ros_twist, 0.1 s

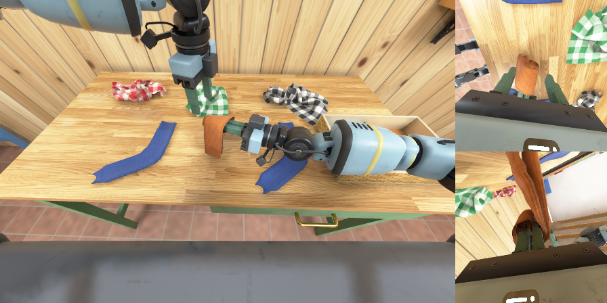R 517 16 932, 35 93 -3, -92 36 16, 6. L 537 67 997, 0 0 -100, 93 -36 0, 60. Base. Head 0 55. Camera 204 0 1244, 57 0 -82, 0 -100 0

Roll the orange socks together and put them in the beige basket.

right_twist: {linear: {x: 0.000, y: 0.000, z: 0.000}, angular: {x: 0.12, y: 0.26, z: 0.01}}
right_gripper: {position: 0.006}
left_twist: {linear: {x: 0.000, y: 0.000, z: 0.000}, angular: {x: 0.00, y: 0.00, z: 0.00}}
left_gripper: {position: 0.060}
cmd_vel: {linear: {x: 0.000, y: 0.000}, angular: {z: 0.00}}
head: {pan: 0.00, tilt: 0.00}
